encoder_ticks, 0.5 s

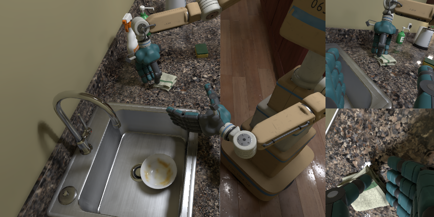R joints 37 39 48 -133 94 -102, 578 -484 902, 1 22 -97, -4 -97 -22, 31, tips 0 -31 180, 43 26 183, 14 26 183, -14 26 183, -43 26 183. L joints 44 -5 34 89 -74 -1, 591 -168 991, 0 -99 -11, -97 -2 23, 156, tips 0 97 180, 43 -93 183, 14 -93 183, -14 -93 183, -43 -93 183. Torso joints 630. Camera 974 258 1650, -32 -56 -77, -81 58 -8
2472,2495,2591,531,3116,890,31,0,-31,180,43,26,183,14,26,183,-14,26,183,-43,26,183,2554,1994,2432,3058,1202,2042,156,0,97,180,43,-93,183,14,-93,183,-14,-93,183,-43,-93,183,630

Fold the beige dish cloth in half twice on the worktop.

2422,2489,2692,505,3099,941,31,0,-31,180,43,26,184,14,26,184,-14,26,184,-43,26,184,2557,1995,2426,3060,1203,2039,156,0,97,180,43,-93,183,14,-93,183,-14,-93,183,-43,-93,183,629
